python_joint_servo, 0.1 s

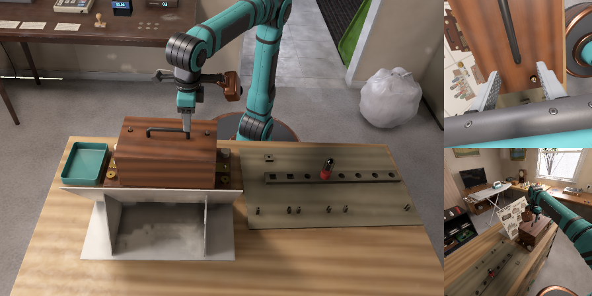R joints 36 -2 86 0 95 -120, 523 -340 228, 0 0 -100, -99 11 0, 55. Camera 1329 -367 954, -68 11 -72, 11 99 5
arm.servo_j([0.635, -0.027, 1.501, 0.003, 1.664, -2.091])
arm.gripper.move(0.055)

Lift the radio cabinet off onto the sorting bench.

arm.servo_j([0.665, -0.012, 1.506, 0.003, 1.645, -2.121])
arm.gripper.move(0.043)
